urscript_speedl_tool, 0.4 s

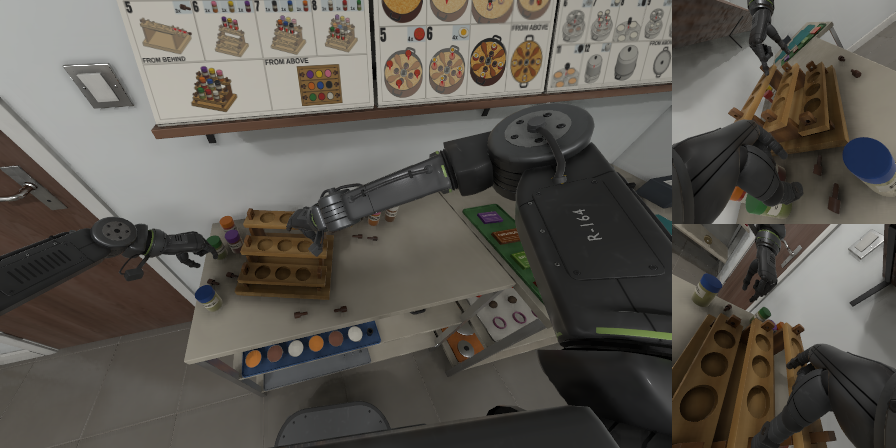R -86 461 386, -2 98 19, -86 -11 50, 61, tips 13 -10 103, 13 89 104, 5 36 62, -9 34 55, -18 32 50. L -356 516 347, 7 99 9, -84 10 -53, 21, tips 12 -16 105, 12 -63 106, 5 -36 62, -9 -34 55, -18 -33 49. Base. Camera 620, 0 73 68, 100 0 0

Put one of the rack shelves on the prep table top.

speedl(in_tool([-0.061, 0.118, -0.018, -0.03, -0.29, -0.63]), a=5) # right
rq_move(64) # right
set_thumb([0.000, 0.000, 0.000]) # right
set_index([0.000, 0.000, 0.000]) # right
set_middle([0.000, 0.000, 0.000]) # right
set_ring([0.000, 0.000, 0.000]) # right
set_little([0.000, 0.000, 0.000]) # right
speedl(in_tool([-0.005, -0.022, -0.052, 0.01, -0.22, 0.58]), a=5) # left
rq_move(191) # left
set_thumb([0.000, 0.000, 0.000]) # left
set_index([0.000, 0.000, 0.000]) # left
set_middle([0.000, 0.000, 0.000]) # left
set_ring([0.000, 0.000, 0.000]) # left
set_little([0.000, 0.000, 0.000]) # left
set_base([0.000, 0.000, 0.000])
